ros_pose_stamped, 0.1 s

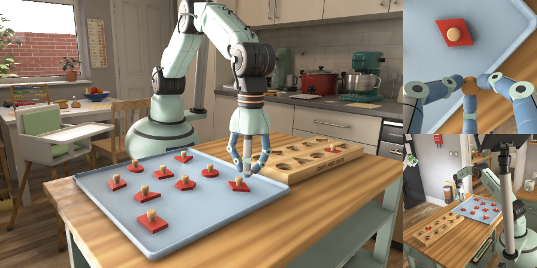R 589 -162 966, 0 0 -100, 99 17 0, 20, tips 0 -17 146, 16 9 146, -15 9 146. Base. Camera 1022 -637 1224, -76 59 -26, 61 79 0
pose: {position: {x: 0.5893, y: -0.1624, z: 0.9663}, orientation: {x: 0.645, y: 0.764, z: -0.001, w: 0.002}}
gripper: {position: 0.0197}
thumb: {thumb_x: 0.0000, thumb_y: -0.0175, thumb_z: 0.1463}
index: {index_x: 0.0160, index_y: 0.0092, index_z: 0.1464}
middle: {middle_x: -0.0152, middle_y: 0.0091, middle_z: 0.1464}
base: {forward: 0.0000, left: 0.0000, turn_left: 0.000}

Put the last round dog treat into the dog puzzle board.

pose: {position: {x: 0.5798, y: -0.1108, z: 0.9683}, orientation: {x: 0.618, y: 0.786, z: -0.001, w: -0.002}}
gripper: {position: 0.0048}
thumb: {thumb_x: 0.0000, thumb_y: -0.0092, thumb_z: 0.1429}
index: {index_x: 0.0048, index_y: 0.0029, index_z: 0.1409}
middle: {middle_x: -0.0041, middle_y: 0.0026, middle_z: 0.1408}
